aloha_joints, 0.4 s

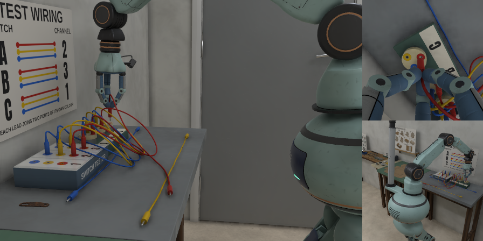R joints 16 43 74 4 53 -138, 583 -171 119, 5 0 -100, -49 87 -3, 0, tips 0 -10 147, 6 4 148, -5 3 147. Torso joints 278. Base. Camera 224 885 308, 13 -97 -22, -99 -14 0
[0.284, 0.749, 1.290, 0.063, 0.926, -2.402, 0.00, 0.000, -0.010, 0.147, 0.006, 0.004, 0.148, -0.005, 0.003, 0.147, 0.278, 0.000, 0.000, 0.000]

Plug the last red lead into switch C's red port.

[0.279, 0.750, 1.293, 0.062, 0.921, -2.396, 0.00, 0.000, -0.003, 0.144, -0.003, -0.002, 0.142, 0.003, -0.002, 0.142, 0.278, 0.000, 0.000, 0.000]
